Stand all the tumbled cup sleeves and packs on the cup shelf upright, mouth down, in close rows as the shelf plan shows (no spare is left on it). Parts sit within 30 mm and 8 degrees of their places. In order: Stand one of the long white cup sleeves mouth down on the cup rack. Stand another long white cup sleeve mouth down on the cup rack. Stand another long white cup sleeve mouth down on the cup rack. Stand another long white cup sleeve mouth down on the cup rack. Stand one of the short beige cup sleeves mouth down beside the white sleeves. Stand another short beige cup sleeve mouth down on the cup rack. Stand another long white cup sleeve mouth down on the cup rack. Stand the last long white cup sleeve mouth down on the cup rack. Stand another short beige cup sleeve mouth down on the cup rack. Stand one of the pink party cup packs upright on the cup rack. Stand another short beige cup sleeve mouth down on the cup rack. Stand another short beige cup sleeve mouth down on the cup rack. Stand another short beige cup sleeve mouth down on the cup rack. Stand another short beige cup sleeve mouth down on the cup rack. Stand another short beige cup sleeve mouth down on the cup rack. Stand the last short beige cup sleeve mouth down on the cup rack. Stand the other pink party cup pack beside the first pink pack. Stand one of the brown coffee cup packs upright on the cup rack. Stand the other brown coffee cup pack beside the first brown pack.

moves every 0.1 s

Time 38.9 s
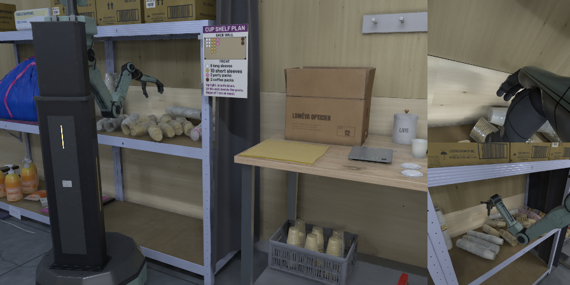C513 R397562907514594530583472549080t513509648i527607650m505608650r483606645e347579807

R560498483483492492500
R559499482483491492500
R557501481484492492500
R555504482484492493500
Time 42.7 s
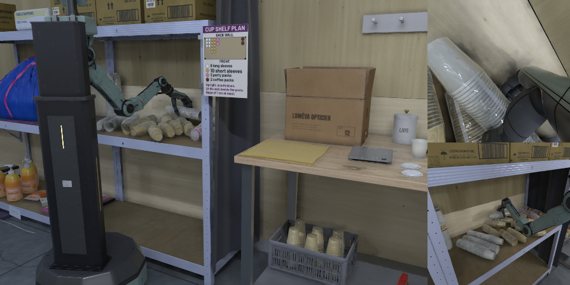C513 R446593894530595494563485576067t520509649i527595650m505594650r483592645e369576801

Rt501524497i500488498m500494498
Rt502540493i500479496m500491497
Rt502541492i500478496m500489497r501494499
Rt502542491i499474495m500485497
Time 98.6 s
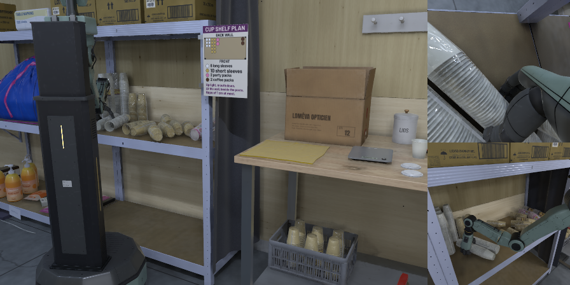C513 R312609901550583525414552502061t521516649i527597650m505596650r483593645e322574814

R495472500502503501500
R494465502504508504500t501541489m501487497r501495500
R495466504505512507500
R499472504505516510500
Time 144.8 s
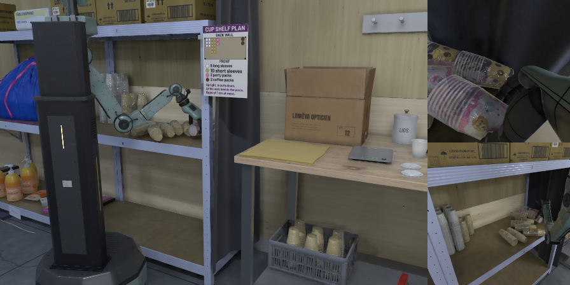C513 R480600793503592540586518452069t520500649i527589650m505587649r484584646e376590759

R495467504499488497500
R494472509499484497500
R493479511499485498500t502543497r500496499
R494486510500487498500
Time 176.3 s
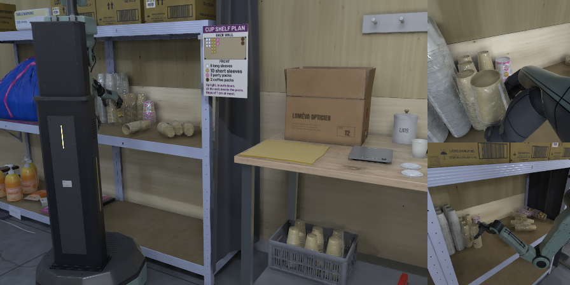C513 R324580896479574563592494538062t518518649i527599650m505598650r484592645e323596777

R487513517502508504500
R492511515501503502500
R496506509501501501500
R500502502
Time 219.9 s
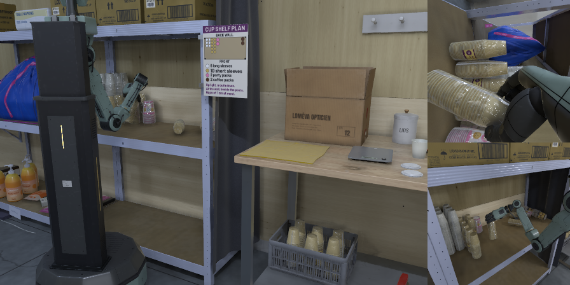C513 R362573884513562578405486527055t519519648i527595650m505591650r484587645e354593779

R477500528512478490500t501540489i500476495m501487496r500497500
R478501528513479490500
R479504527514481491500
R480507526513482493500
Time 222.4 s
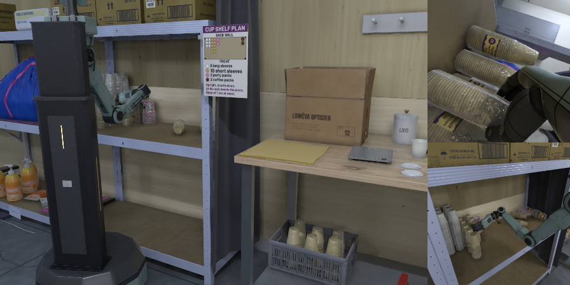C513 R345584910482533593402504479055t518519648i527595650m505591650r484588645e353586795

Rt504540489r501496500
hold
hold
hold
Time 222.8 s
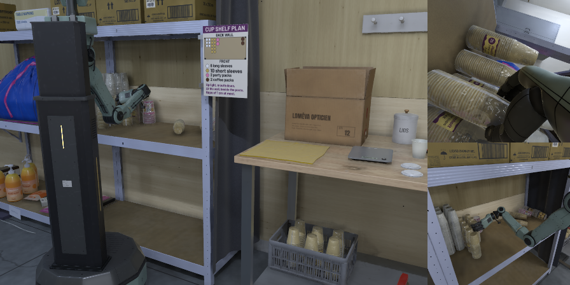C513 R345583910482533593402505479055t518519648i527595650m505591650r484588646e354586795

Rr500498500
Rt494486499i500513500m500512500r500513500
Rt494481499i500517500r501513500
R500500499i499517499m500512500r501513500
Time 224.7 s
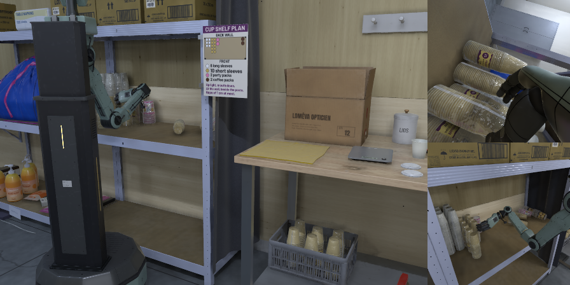C513 R349581894485534593401502483074t513510648i527605650m505601650r484598646e353591784

R524494464491518513500
R526494471490521515500
R527495475490522515500
R527495478491522515500
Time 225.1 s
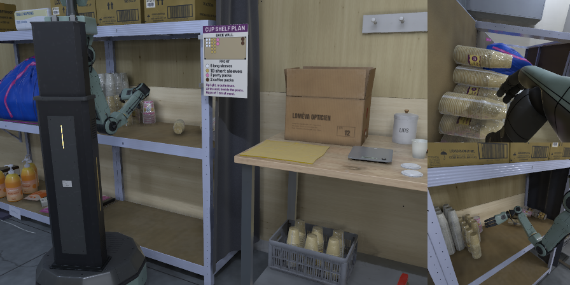C513 R360578881504547588403481514074t513510648i527605650m505601650r484598646e350597771

R527496479491522515500
R528496480491522516500
R528497480492523516500
R528497480493523515500
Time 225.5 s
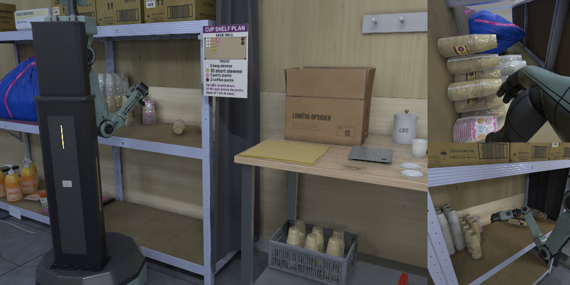C513 R372576872519561577421463549074t513510648i527605650m505601650r484598646e347599763

R528497480493522515500
R529498481494522515500
R529498482494523515500
R530498481494524515500
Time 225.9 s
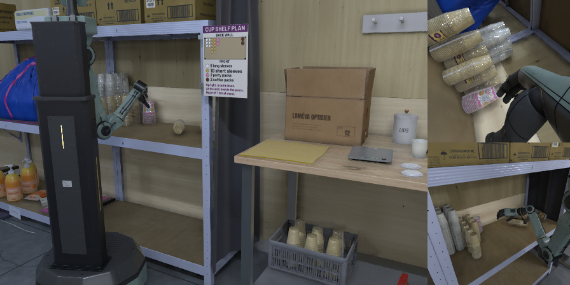C513 R385575864527574562453454576074t513510648i527605650m505601650r484598646e346600759

R530498481495523515500
R530499482496523515500
R531499482496524515500
R531500482496524514500
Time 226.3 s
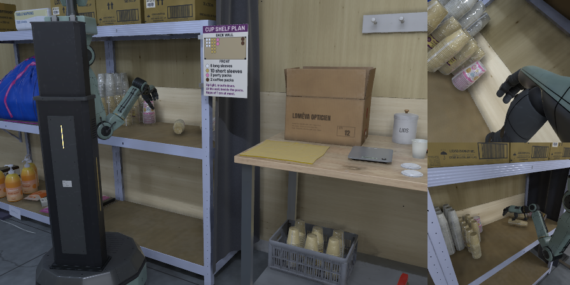C513 R399574856526585546495453588074t513510648i527605650m505601650r484598646e347600759

R530501482497524514500
R530501482497524514500
R530501482497524514500
R530501482498524514500
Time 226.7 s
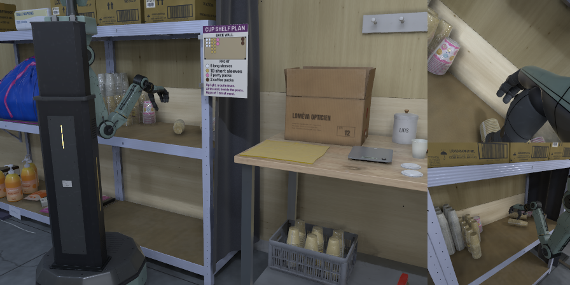C513 R414574848521592534537461584074t513510648i527605650m505601650r484598646e351599761

R530502482498524514500
R529503483498525513500
R528504483499525513500
R527505483499525513500
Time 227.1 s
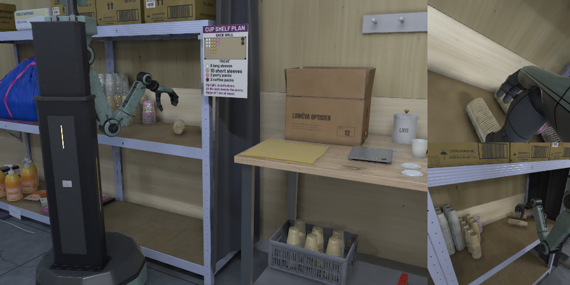C513 R428575840511596527573474563074t513510648i527605650m505601650r484598646e357597764

R526506483499525513500
R525508484499524512500
R523510485499524511500
R520513488499521510500
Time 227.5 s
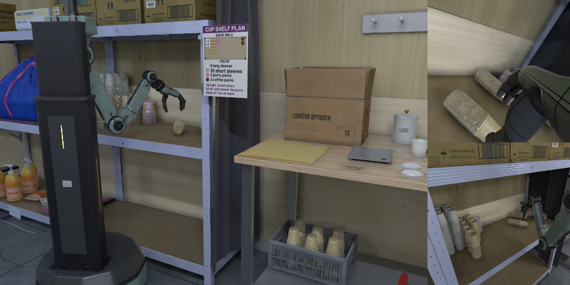C513 R440579832502597524595491531074t513510648i527605650m505601650r484598646e363594768

R517515491499518508500
R512519495499513506500
R507520498499508503500
R503513499499504501500
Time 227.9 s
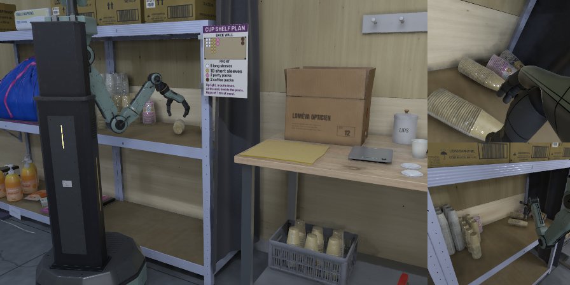C513 R446587830497597524599501510074t513510648i527605650m505601650r484598646e364593769

R500505500
hold
hold
R500511503500500500500t506499501i500498500m500503500r500506500
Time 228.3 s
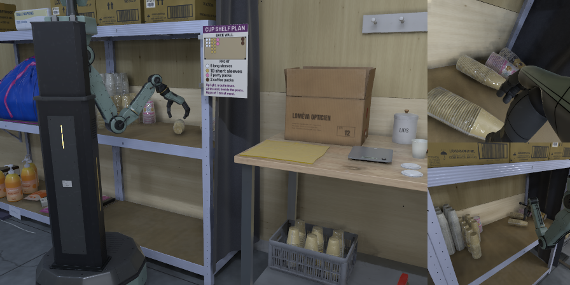C513 R446588829497597523600501509074t513510648i527605650m505601650r484598646e364593769

R500522505t506496501i500502500m500506500r500510500
R500529505t505495501m500506500
R500529504m500504500
R499527503
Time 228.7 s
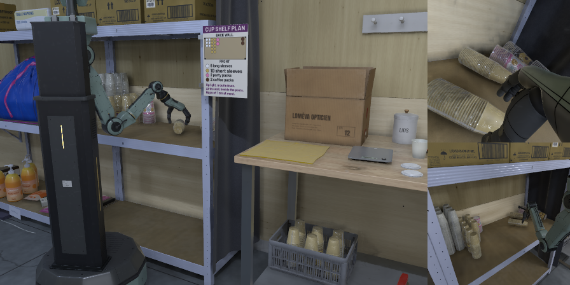C513 R446600832497597523600501509082t519505649i527607650m505606650r484607646e359596766

R500523503
R500519503
R500513502
R499507501
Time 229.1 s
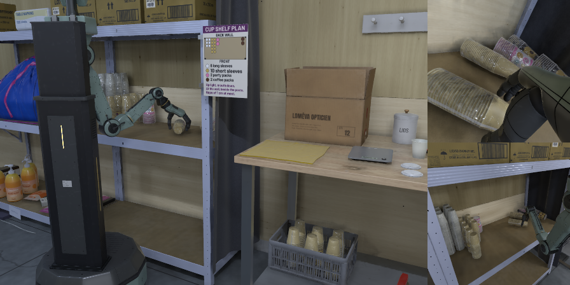C513 R446608833497597523600501509083t519505649i527607650m505607650r484608646e356597764

hold
hold
hold
Rt501504500i500495500m500496500r500498500
Rt501505500i500494500m500495500r500496500
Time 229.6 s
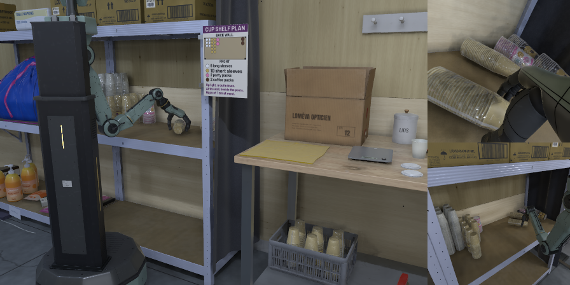C513 R446609833497597523600501509080t519506649i527604650m505605650r484607646e355597764

Rt500505500i500494500m500495500
Rt500505500i500494500m500495500r500496500
Rt500505500i500495500m500495500r500496500
Ri500495500m500495500r500495500
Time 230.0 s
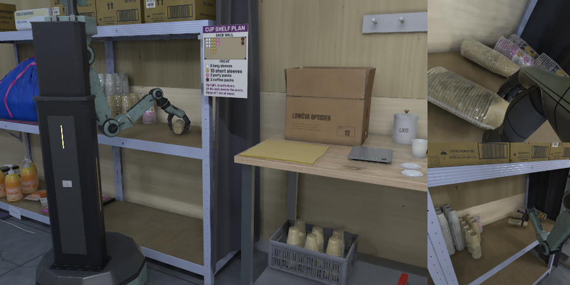C513 R446609833497597523600501509067t520512649i527598650m505599650r484601646e355597764

Rt500504500i500495500m500495500r500495500
Rt500504500i500495500m500495500r500495500
Rt500499500i500501500m500495500r500495500
Rt500499500i500501500m500495500r500495500
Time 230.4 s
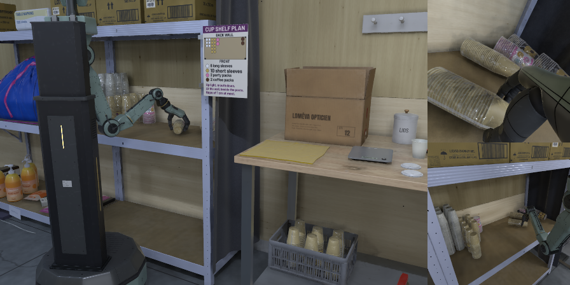C513 R446609833497597524600501509063t520513649i527596650m505593650r484595646e355597764

Rm500495500r500495500
Rt500508500i500496500m500499500r500495500
Rt501524497i500487499m500496499
Rt502539492i500480497m500492497
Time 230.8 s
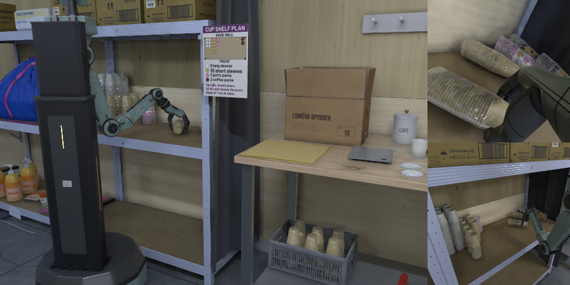C513 R446609833497597523600501509059t519516649i527595650m505592650r484590646e355597764

Rt503541490i500477496m500488496
R500494499t503541490i500474495m500484496r500493498
R500484499
R498475500500498499500
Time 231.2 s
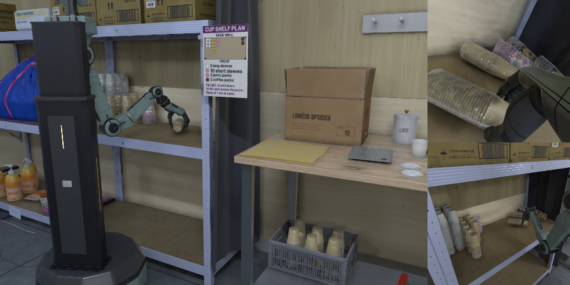C513 R446604833497597523600501509056t519517649i527594650m505591650r484588645e356597764

R493469502500493497500
R488469505500488495500
R484474508500484493500
R482482509500483492500
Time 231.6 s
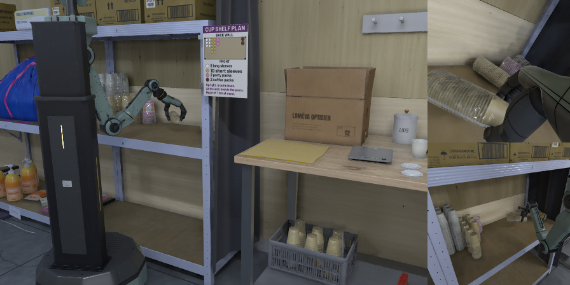C513 R440592836502597523595491529056t520517649i527594650m505591650r484587645e357596765

R484487509501484493500
R489492506501489495500
R495497502500495498500
hold
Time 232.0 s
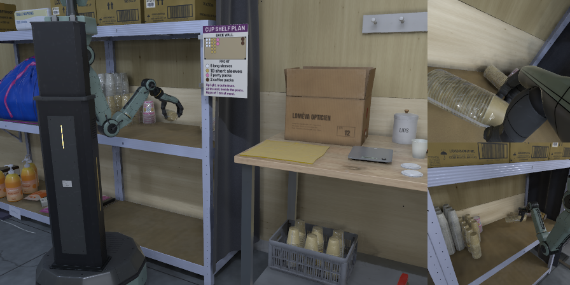C513 R435589838505597523590485542056t520517649i527594650m505591650r484587645e355597764

R500500500501500501500
hold
hold
R488493507500494498500
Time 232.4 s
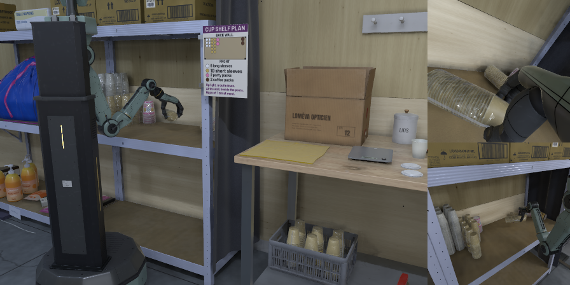C513 R435589838504597524589486543056t520517649i527594650m505591650r484587645e355597763

R475487514499488495500
R469486516499483492500
R467488516499478491500
R468489515499475490500
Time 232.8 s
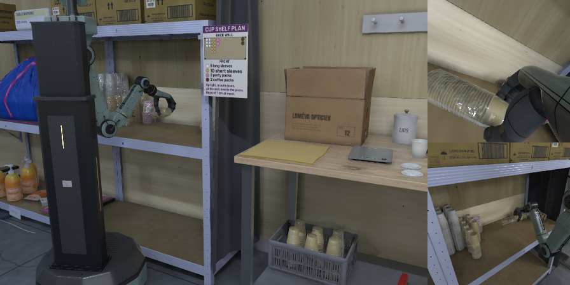C513 R420583845510597524571476567056t520517649i527593650m505590650r484587645e351598763

R469489516499475489500
R469490516499475489500
R469491515500474489500
R469491514501474488500t503542489r500497500
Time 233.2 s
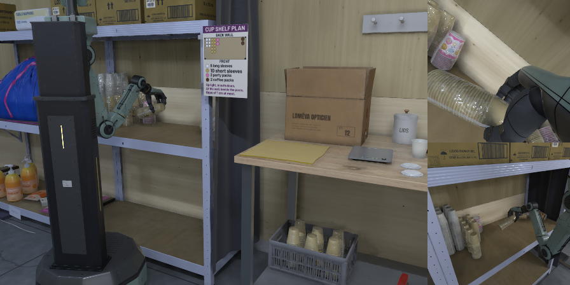C513 R405579852518594528535467588056t520517649i527593650m505590650r484587645e348599762

R470491514502475488500
R470492514502476488500
R469493514503475487500
R470494514504475487500
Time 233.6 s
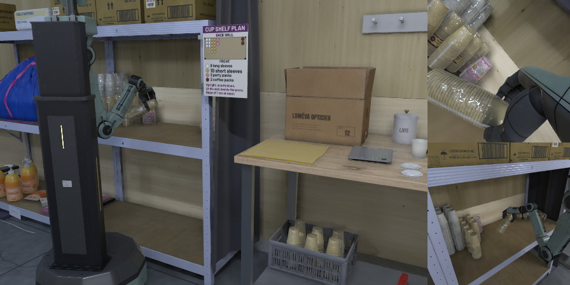C513 R391576858525589539492462592056t520517649i527594650m505591650r484587645e347599761

R470494514504476487500
R470495514504476487500
R470496514505476487500
R470496514506476487500
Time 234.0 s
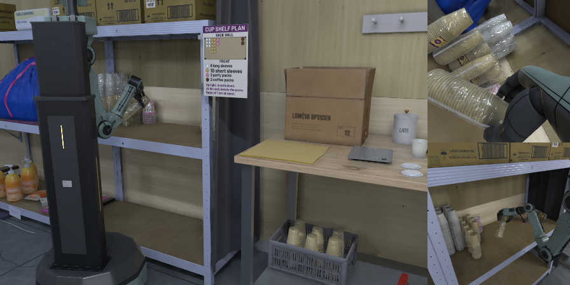C513 R377574863526580554452462579056t520517649i527594650m505591650r484587645e346599762

R471496514507477487500
R471497514508477487500
R471499514508477486500
R472499514509477486500
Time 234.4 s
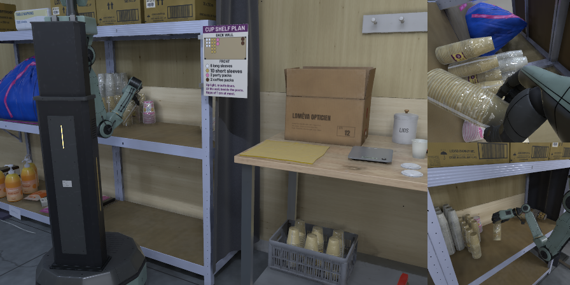C513 R364573869520567572421468552056t520517649i527594650m505591650r484587645e345599764

R472499515510477487500
R473500515510478488500
R473501515511478488500
R473502516512478487500
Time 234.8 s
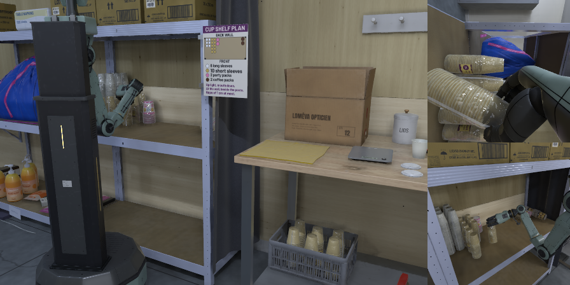C513 R352573876505551586403481517056t520517649i527594650m505591650r484587645e346598768

R473503517513478487500
R475505517512480489500
R478505517512482490500
R481507517511484491500
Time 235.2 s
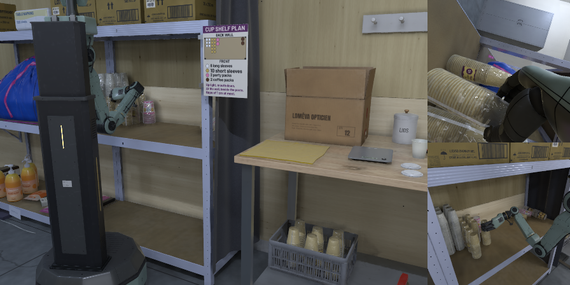C513 R341576883486534593401498485056t520517649i527594650m505591650r484587645e347596774

R484508517509487493500
R488510516506492496500
R492511515503496497500
R496507509
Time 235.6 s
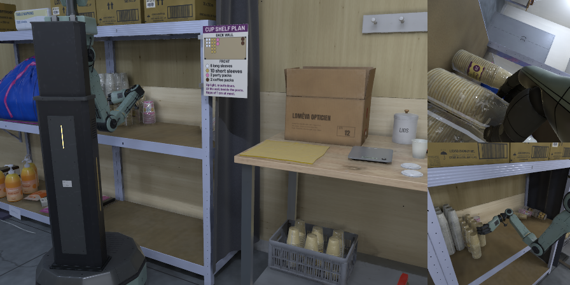C513 R336580890477527593403506475056t520517649i527594650m505591650r484587645e347594780

hold
R500499499500500500500
hold
R500500500
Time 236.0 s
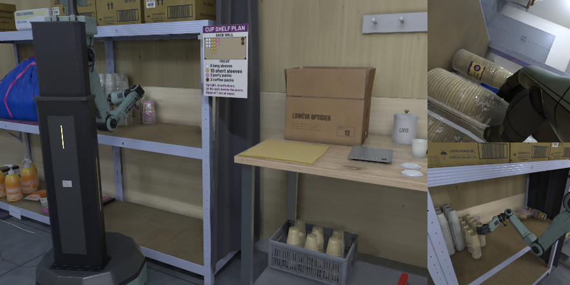C513 R336580890477527593403506475056t520517649i527594650m505591650r484587645e347594780

R499502502
R499503503
R499503503
R498504503500500499500
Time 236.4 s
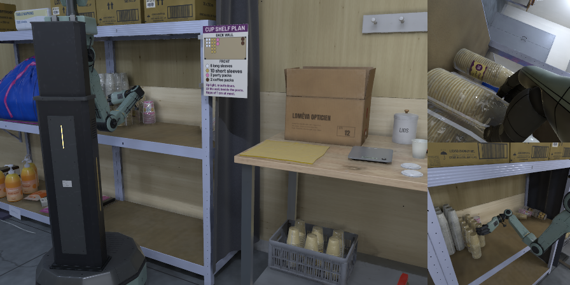C513 R335582892477528593403506475056t520517649i527594650m505591650r484587645e347594780

R498504503
R498504502
R499503501
R500504500
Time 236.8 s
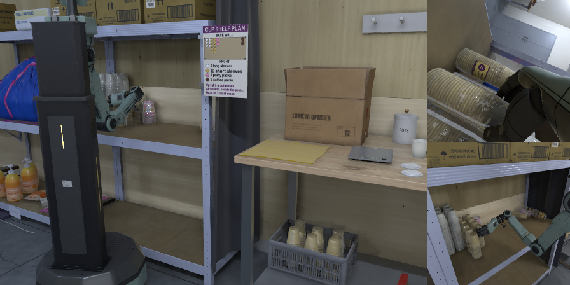C513 R335583893477528593404507475056t520517649i527594650m505591650r484587645e347594780

R500504500501500500500
R500504500
R500504500
R500500500
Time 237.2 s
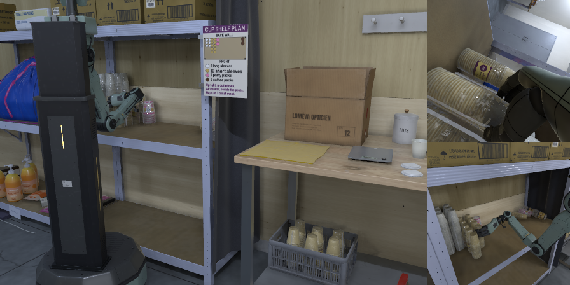C513 R335584893477527594404507475056t520517649i527594650m504590650r484587645e347594780

R500499500
hold
hold
hold
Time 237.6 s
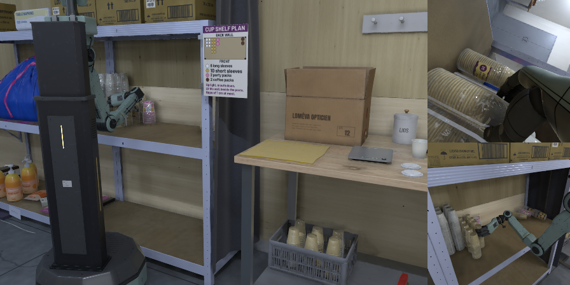C513 R335584893477527594404507475056t520517649i527594650m505590650r484587645e347594780

hold
Rt496506499i500507500m500510500r500511500
Rt493482499i500516500m500512500r501513500
Ri500517500m500512500r501513500
Rt496481498i500516498m500511499r500508500
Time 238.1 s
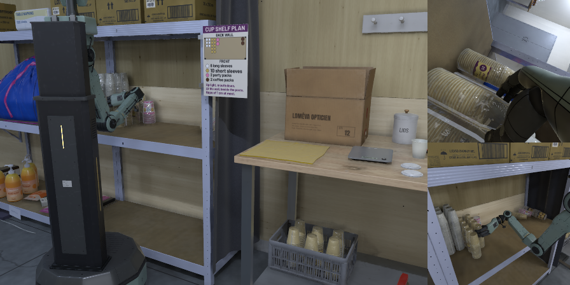C513 R335584893477527594404507475079t514506649i527607650m505601650r484599645e347594780

Rt498494499i500500499m500502500r499501500
Rt499502499i500493500m500497500r499497500
Rt500507501i500491501
Rt500507501i500495501r500497500
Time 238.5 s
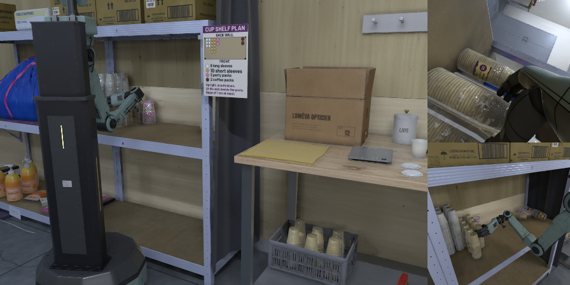C513 R335584893477527594404507475082t513503647i527606650m505602650r484599645e347594780

Rt501506501
Rt500503500i500499500
Rt500502500
hold
R501500498m501499500
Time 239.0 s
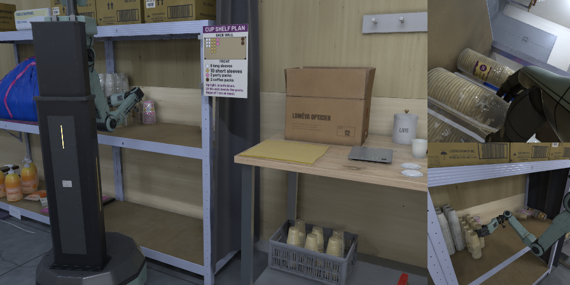C513 R335584893477527594404507475075t513508648i527603650m505601650r484598645e347594780

R504498487
R507495474
R511493463499502501500
R517492458498506503500
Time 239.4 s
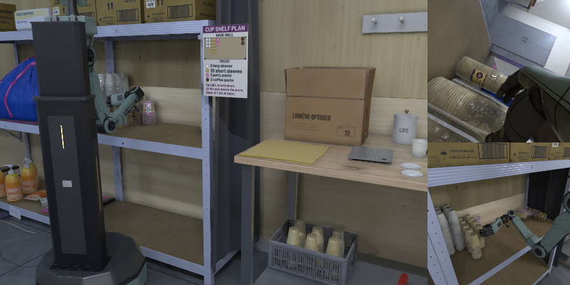C513 R338582882479528594403506476074t513508648i527603650m506600650r484598645e346597773

R525494462496513508500
R531495471494520512500
R533495479494523514500
R534495483494524515500
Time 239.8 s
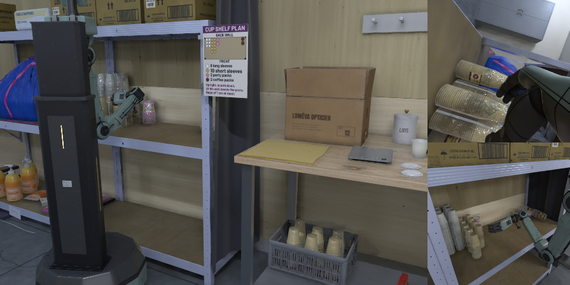C513 R351580869499533594401490503074t513508648i527603650m506600650r484598645e341600759

R534496486494525515500
R535497487495525515500
R536497488496524515500
R537496489496525515500
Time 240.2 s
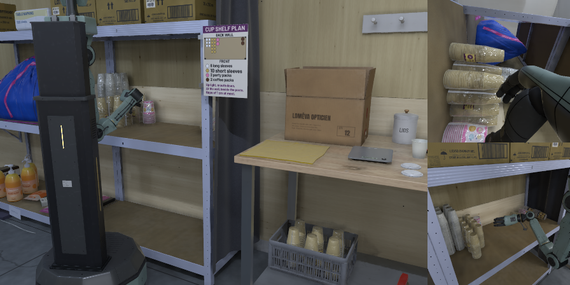C513 R367578863524544587413469539074t513508648i527603650m506600650r484598645e336602750

R538497490497525515500
R539498490498525515500
R540498490498525515500
R541498490499524515500
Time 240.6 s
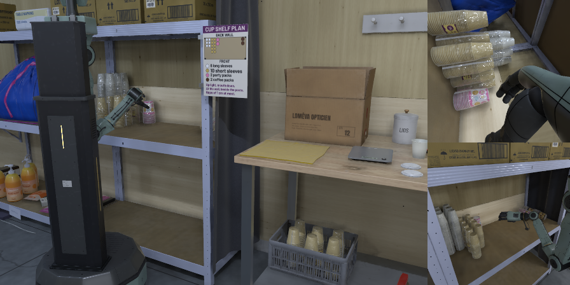C513 R384576859541556572444454569074t513508648i527603650m506600650r484598645e334602747

R542498489501524515500
R543498489502525515500
R544499489502525514500
R544500490503525514500
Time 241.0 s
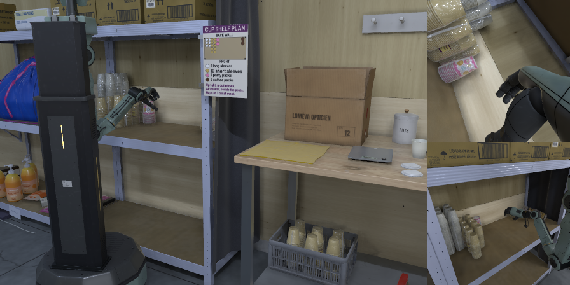C513 R404575855550566556484444581074t513508648i527603650m506600650r484598645e335602748

R545501490504525514500
R546501490505525514500
R546501489506525514500
R545502489506526513500
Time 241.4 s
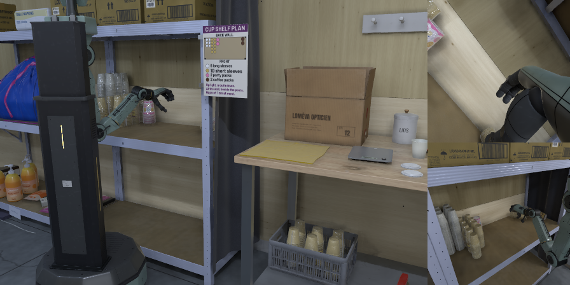C513 R425576850551575542527439575074t513508648i527603650m506600650r484598645e340601752

R544503489507526512500
R544505490507525512500
R545507490508525511500
R544508490508526510500
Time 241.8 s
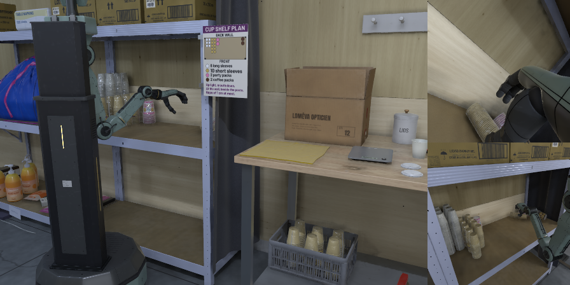C513 R445578846550581532564441550074t513508648i527603650m506600650r484598645e347600759

R543509491508526509500
R542510492509525508500
R539513493508522507500
R535515495506519506500
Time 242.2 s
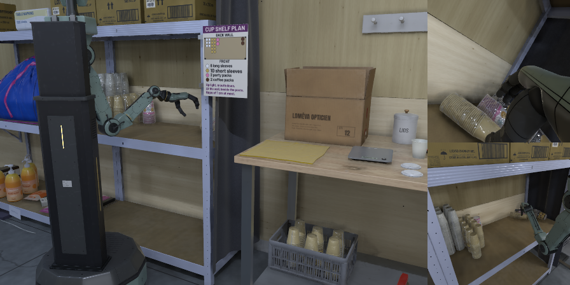C513 R465583842548584525584448516074t513508648i527603650m506600650r484598645e356596767

R529518498505513504500
R521518500503508502500
R511512500
hold
